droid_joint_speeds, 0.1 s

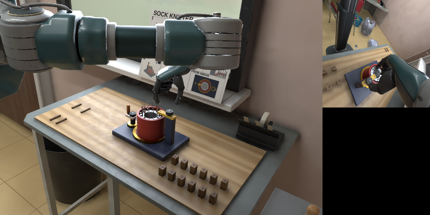R joints 93 63 -108 89 -50 77 82, 466 -263 204, 0 1 -100, -39 92 1, 31, tips 15 15 124, 15 79 125, 6 44 74, -10 40 66, -21 39 59. Torso joints 812. Base. Camera -298 -618 636, 79 39 -48, 46 -89 4

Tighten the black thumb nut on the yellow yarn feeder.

[0.26, 0.33, 0.10, 0.73, -0.07, 0.02, 0.52, 0.67, 0.000, 0.000, 0.000, 0.000, 0.000, 0.000, 0.000, 0.000, 0.000, 0.000, 0.000, 0.000, 0.000, 0.000, 0.000, 0.000, 0.000, 0.000, 0.00]
